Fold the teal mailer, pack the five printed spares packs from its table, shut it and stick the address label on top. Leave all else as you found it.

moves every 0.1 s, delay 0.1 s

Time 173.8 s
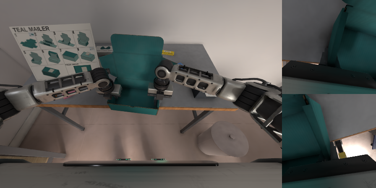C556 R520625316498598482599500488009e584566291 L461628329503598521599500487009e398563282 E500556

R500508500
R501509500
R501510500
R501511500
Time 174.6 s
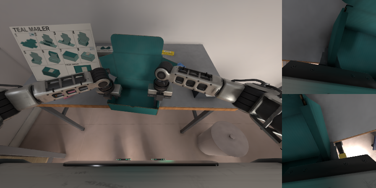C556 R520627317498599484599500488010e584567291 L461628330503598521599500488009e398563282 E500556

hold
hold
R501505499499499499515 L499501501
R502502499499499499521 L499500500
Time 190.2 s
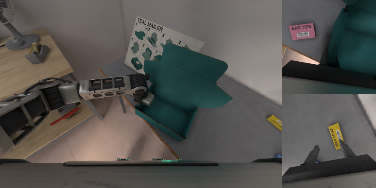C556 R667613282489596525593501538067e626510245 L502627320511598518584501445009e426569293 E500556

R512511508497495498500
R508507507498496498500
R506506506499497499500e502517498
R506504504500499499500
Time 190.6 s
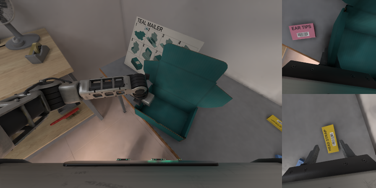C556 R672618286490598519589501545067e628523244 L502627320511598519584501445009e426569294 E500556

hold
hold
R500499501
hold
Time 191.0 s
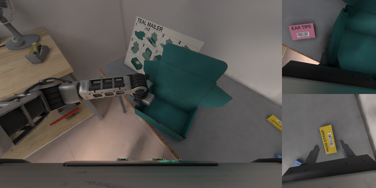C556 R674619287490598518589500546067e629526244 L502627320511598518584501445009e426569294 E500556

hold
Re501505494
Re501509489
Re501511488
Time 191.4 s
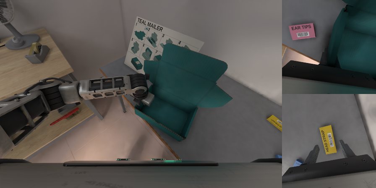C556 R674619287490598518589500546067e629527243 L502627320511598518584501445009e426569293 E500556

Re500511489
Re500511490
R500502500e500511492
R500504500
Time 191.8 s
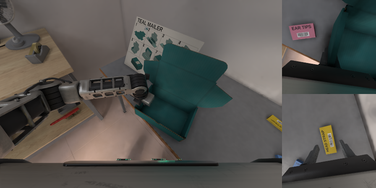C556 R674619287490598518589500546067e629531238 L502627320511598518584501445009e426569293 E500556

R499508500e499511498
R499511502
R498514504
R498515504
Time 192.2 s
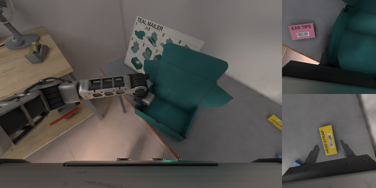C556 R674621287490598518589500546067e629536236 L502626320511598518584501445009e426569294 E500556

R498514503
R499511502
R499507502
R500504501
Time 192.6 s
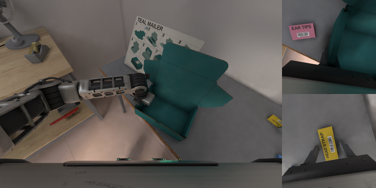C556 R673627289490598518589500546067e627544237 L502626320511598518584501445009e426569294 E500556

hold
hold
R500500500500500500492
hold
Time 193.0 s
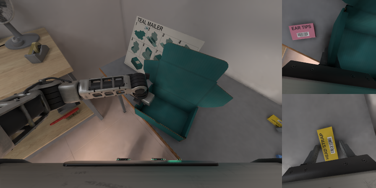C556 R673628289490598518589500546067e627545237 L502626320511598518584501445009e426569294 E500556

R500500500500500500492
hold
R500500500500500500492
hold
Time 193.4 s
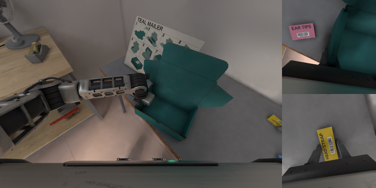C556 R673628289490598518589500546051e627545237 L502626320511598518584501445009e426569294 E500556

R500500500500500500494
hold
hold
hold
R498495501500499500500
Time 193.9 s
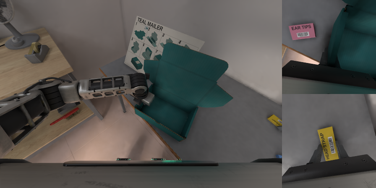C556 R673628289490598518589500546043e627545237 L502626320511598518584501445009e426569294 E500556

R496490501
R494483502500499500500
R492479503500498500500
R490479504e503450518
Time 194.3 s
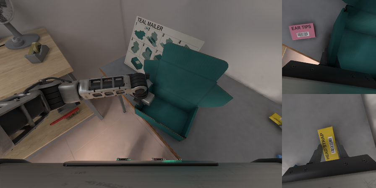C556 R671623290490598518588500547043e628539236 L502626320511598518584501445009e426569294 E500556

R490481505500498501500
R494483502500499500500
R497486501500499500500
R498491501
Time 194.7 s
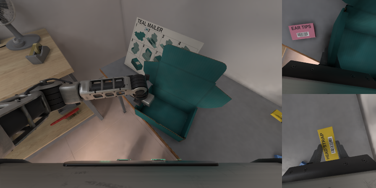C556 R668617291490598518587500550043e628522243 L502628320511598518584500445009e426569293 E500556

hold
hold
hold
L501500499 B500500501
R499500501 L502500499 B501500504
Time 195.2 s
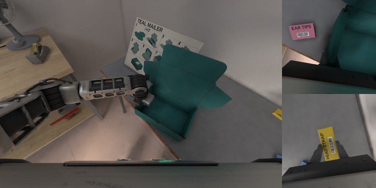C556 R668615291489598518587500550043e628520244 L502628320511598518584501445009e426569293 E500556

R498500504500499500500 L503500498500501500500 B502500507
R497500508 L503500498 B503500511
R497500508500499500500 L504500497500502500500 B503500514
R497499508500499500500 L506500495 B503500516
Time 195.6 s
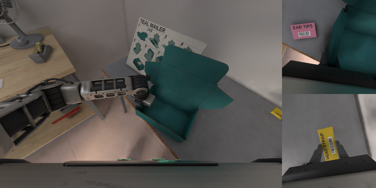C556 R667616294489598518586500551043e628520243 L504628319511598518583501444009e427569294 E500556

R497500508500498500500 L508500494500502500500 B504500518
R497500507 L510500494500503500500 B505500520
R497500506e499499506 L511500495500504500500 B505500522
R498500505500499500500 L512500494500504499500 B505500523
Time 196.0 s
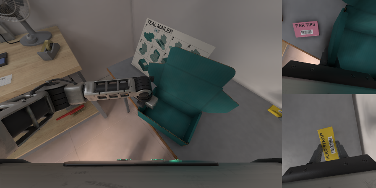C556 R665615297489598517585500553043e628522244 L507628317512598518581501441009e430570294 E500556

R499500504 L512499494500504500500 B505500523
L514499493501504500500 B505500522
R500500499e500497502 L514500493500504500500 B505500521
R500500498 L513500493500504499500 B505500520
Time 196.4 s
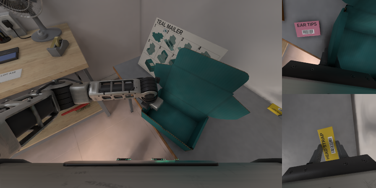C556 R665614298489598517584500554043e628520245 L513626314513598517577501436009e434570295 E500556

R501499497 L512500494500504499500 B504500518
R502501495500501500500 L512500494500503499500 B503500515
R503500494 L511499495500503500500 B503500512
R503500493500502500500 L509500496500503500500 B502500509
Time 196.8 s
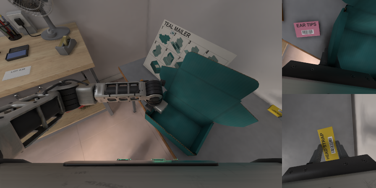C556 R665615296489598517585500553043e628520246 L518627312514598517574501432009e438571295 E500556

R503500493 L507500497500503500500 B501500506
R503499491500501500500 L506499497
R504500491500501500500 L505499498500501500500
R503500493500501500500 L504500499500501499500
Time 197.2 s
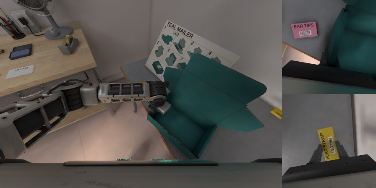C556 R667615293489598517586500551043e628519245 L521627310514598516571501430009e441571295 E500556

R502500495 L503500500500501499500
R501499498500501500500
hold
hold
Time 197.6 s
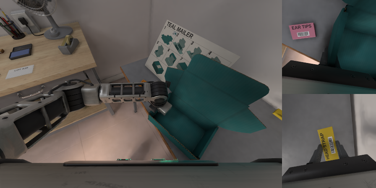C556 R668615291490598518587500550043e628519245 L522627310515598516570501429009e442571295 E500556

R500500500
Re501502497
Re501504493
hold
Re501506493
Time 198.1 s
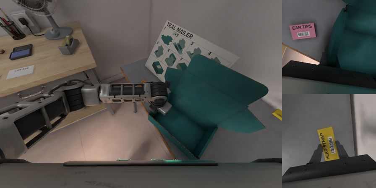C556 R668616291490598518587500550043e628520243 L522628310515598516570501429009e442571294 E500556

hold
R498500504e501507493
R494500510
R487501519
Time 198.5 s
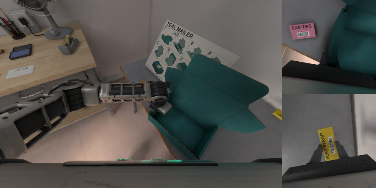C556 R667615292490598517587500550043e629522241 L522628310515598516570501429009e442571294 E500556

R482503526500499500500
R480502530
R481502531
R482501532
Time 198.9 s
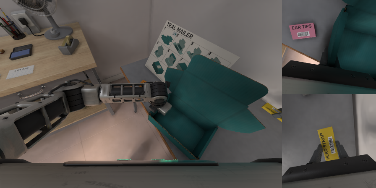C556 R660616302489598517586501551043e629531239 L522628310515598516570501429009e442571294 E500556

R481501533
R481500532
R481500532500499500500
R482500532
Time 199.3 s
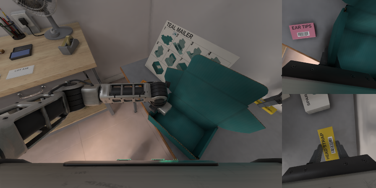C556 R652617315489598517586501551043e626546243 L522628310515598516570501429009e442571294 E500556

R481502533
R480501533500499499500
R479500532
R482500528
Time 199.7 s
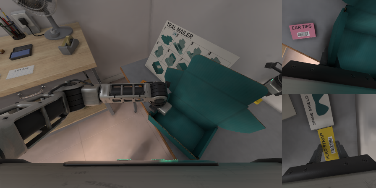C556 R644617329489598517586501552043e621554254 L522628310515598516570501429009e442571294 E500556

R486500521
R491500513
hold
R499500501
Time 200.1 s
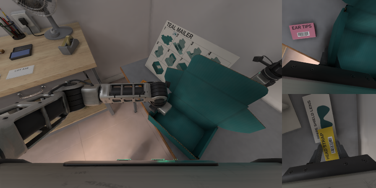C556 R638617339489598517585500552043e618556262 L522628310515598516570501429009e442571294 E500556

hold
hold
R498501504
R496502509
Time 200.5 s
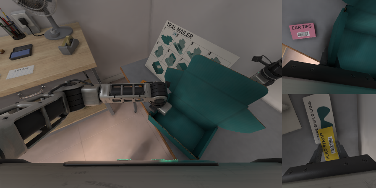C556 R637617339489598517585500552043e617556262 L522628310515598516570501429009e442571294 E500556

R493503514
R492504517
R490504519
R490504519
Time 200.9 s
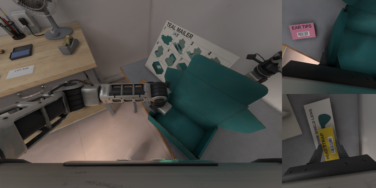C556 R634618345489598517585500552043e614557268 L522628310515598516570501429009e442571294 E500556

R491507517
R493509515
R496510510
R498510504
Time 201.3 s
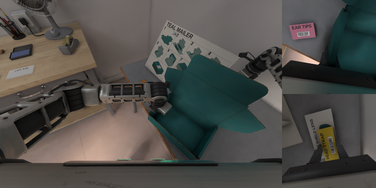C556 R631622352489598517585500552043e608557277 L522628310515598516570501429009e442571294 E500556

R500506501
hold
hold
R500501500500500500514
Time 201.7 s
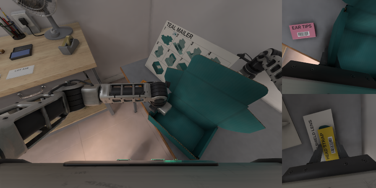C556 R631623353489598517585500552043e606558279 L522628310515598516570501429009e442571294 E500556

R500501500500500500511
hold
hold
R499501499500500500528
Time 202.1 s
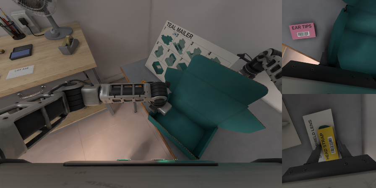C556 R631624353489598517585500552054e606558279 L522628310515598516570501429009e442571294 E500556

R497500498
R494499497500500500540
R493498497500500500528
R494498496
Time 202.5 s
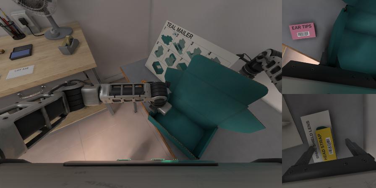C556 R629623352489598517585500552110e607559277 L522628310515598516570501429009e442571294 E500556

R497503497
R499508499
R499510500
R499513500
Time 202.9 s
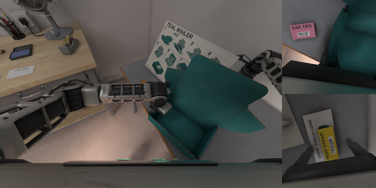C556 R628624351489598517585501552110e609560275 L522628310515598516570501429009e442571295 E500556

R500517500
R500520500
R500520500
hold
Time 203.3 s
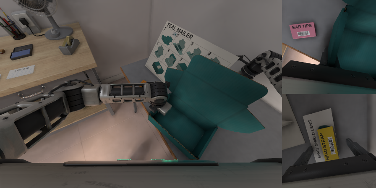C556 R628625352486598517585503552110e608559277 L522628311515598516570501429009e443571295 E500556

hold
R500512501
R500505501
R501498501
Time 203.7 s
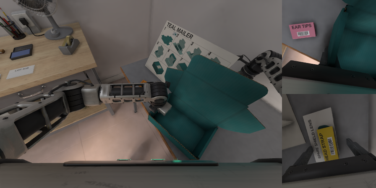C556 R627624351486598516585504552110e607559277 L522628310515598516570500429009e442571295 E500556

R501493501
R498492499
R494496497
R492500497
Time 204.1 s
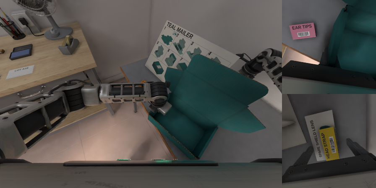C556 R626622350489598517585501552110e610559274 L522628310515598516570501429009e442571294 E500556

R491501498500501500500
hold
R499500499
hold
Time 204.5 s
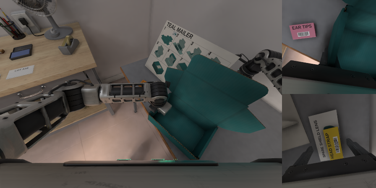C556 R624622350489598517586500551110e611560271 L522628310515598516570501429009e442571294 E500556

hold
hold
R499503500
R499505500
R500506500
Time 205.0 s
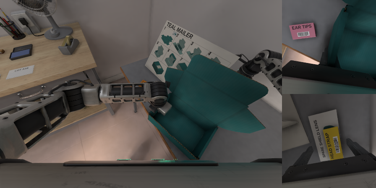C556 R624623349489598517586500551110e611560271 L522628310515598516570501429009e442571294 E500556

R500506500
R500506500
R500506500
R500506500
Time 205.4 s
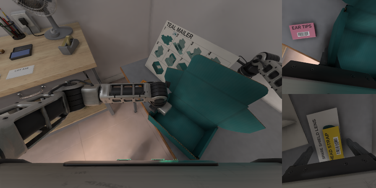C556 R624625349489598517586500551110e610561271 L522628310515598516570501429009e442571294 E500556

R500506500
R500506499
R500506499
R500505500
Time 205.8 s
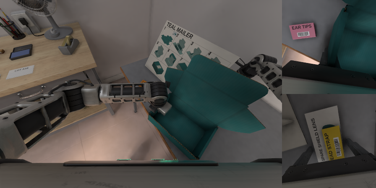C556 R624628349489598517586500551110e609562272 L522628310515598516570501429009e442571294 E500556

R500503500
hold
hold
R500500500500500500492
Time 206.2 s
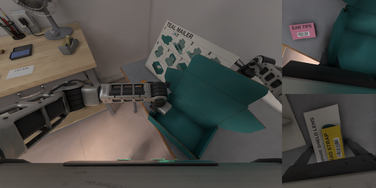C556 R624629349489598517586500551110e609562272 L522628310515598516570501429009e442571294 E500556

hold
R499500500500500500492
hold
R500500499500500500492
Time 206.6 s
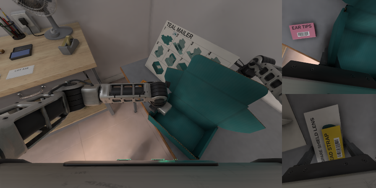C556 R623629349489598517586500551094e609562272 L522628310515598516570501429009e442571294 E500556

hold
R500500500500500500492
hold
hold
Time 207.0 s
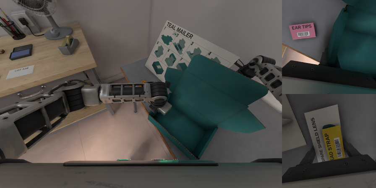C556 R623629349489598517586500551083e609562272 L522628310515598516570501429009e442571294 E500556

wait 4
R501494499
R502486498
R503479494
R503476489500499500500
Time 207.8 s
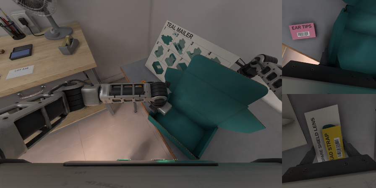C556 R624626349490598517586500551083e610561271 L522628310515598516570501429009e442571294 E500556

R505478481500497500500
R505482474500496501500e518494471
R506485471500497501500
R506487470500497500500
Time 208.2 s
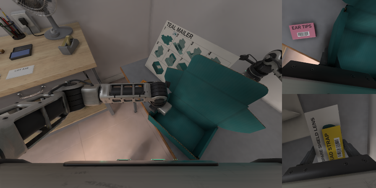C556 R626617341489598517584500554083e617558261 L522628310515598516570500429009e442571294 E500556

R506487469500496500500
R506488468500496500500
R506488469500496501500
R505489469500496501500
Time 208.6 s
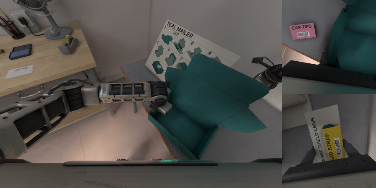C556 R628611328489598517581500558083e625549248 L522627310515598516570501429009e442571295 E500556

R504491469500497500500
R502492469500497500500
R502492468499497501500
R504493467499497501500
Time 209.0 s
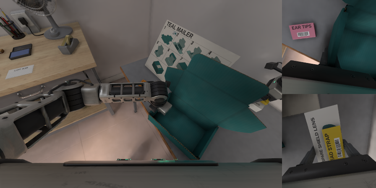C556 R630607315487598516578500563083e629525240 L522627310515598516570501429009e442571295 E500556

R506492468500498500500
R506492468500498500500
R505492468500497500500
R503492468500497500500
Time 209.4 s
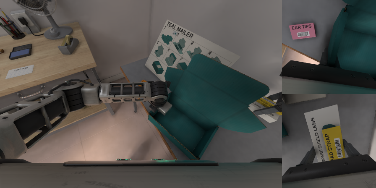C556 R632604301487598516576500565083e626505238 L522627310515598516570501429009e442571295 E500556

R502494473500498500500
R502496481499498500500
R501498490
hold
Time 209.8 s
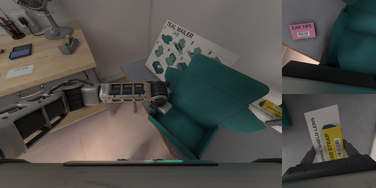C556 R633601290486598515573500568083e623498233 L522627310515598516570501429009e442571295 E500556

hold
R500500500
hold
L499500500 B500500499
R501500499 L499500501 B499500497
R501500498501501500500 L499500501 B499500495
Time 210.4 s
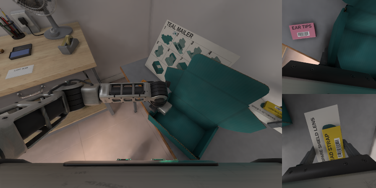C556 R633601289486598514573500568083e623497232 L522627310515598516570501429009e442571295 E500556

R502500496 L498499502500499500500 B498500494
R502500496 L497499503 B498500492
R502499496500501500500 L496500504500499500500 B498500490
R502499496 L496500504500498499500 B497500488
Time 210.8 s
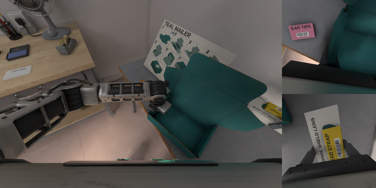C556 R634601288486598515574500568083e623497231 L521627311515598516571501430009e441571295 E500556

R502500496 L495500505 B497500487
R502500496500501500500 L493499504500498500500 B496500485
R502500497 L492499506500497500500 B496500483
R501500496 L491500506500497500500 B496500482
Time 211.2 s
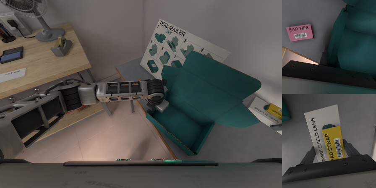C556 R635601286486598515575500567083e622496231 L519627313515598516573501431009e439571295 E500556

R501500496 L490500506500497500500 B496500481
R501499497500501500500 L489500507500497500500 B495500480
R501499498 L488500508500496500500 B494500479
R501500497 L488500507500496500500 B494500478
